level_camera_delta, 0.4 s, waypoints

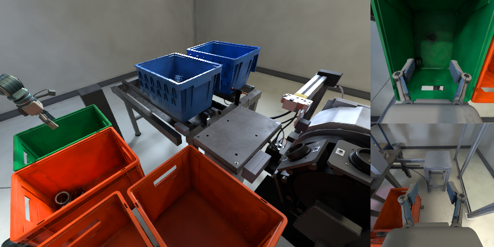R -257 209 -479, 66 38 -65, -70 0 -72, 67. L -668 434 583, 16 98 14, 66 0 -75, 79. Base. Camera 1212, -4 63 77, 100 6 0

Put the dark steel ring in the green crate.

R500500500 L493464492500500501500 B500500500
